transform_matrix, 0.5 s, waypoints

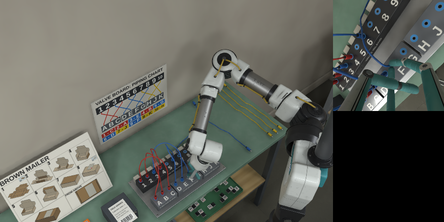R 450 -96 85, 36 -17 -92, -82 42 -39, 37, tips 0 54 154, 7 4 199, -7 11 200. Base. Camera 201 843 1565, 23 -63 -74, -94 -33 -2
matrix: -0.450 -0.819 0.355 0.450 -0.893 0.416 -0.173 -0.096 -0.006 -0.395 -0.919 0.085; gripper: 0.037; thumb: 0.000 0.054 0.154; index: 0.007 0.004 0.199; middle: -0.007 0.011 0.200
base: 0.000 0.000 0.000

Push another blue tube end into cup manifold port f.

matrix: -0.449 -0.822 0.351 0.449 -0.894 0.415 -0.171 -0.095 -0.005 -0.391 -0.920 0.076; gripper: 0.039; index: 0.008 0.014 0.202; middle: -0.008 -0.002 0.198
